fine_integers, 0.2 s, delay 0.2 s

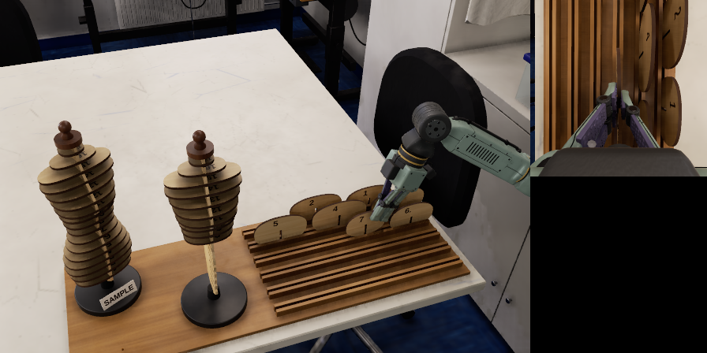R 507 463 78, -22 31 -93, 85 53 -2, 5. Base. Camera -486 493 950, 76 18 -62, 23 -97 0
50688,46283,7755,-13497,-24329,-2417,453,0,0,0

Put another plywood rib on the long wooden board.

50269,46137,6233,-13602,-24377,-2670,1,19,10,-2
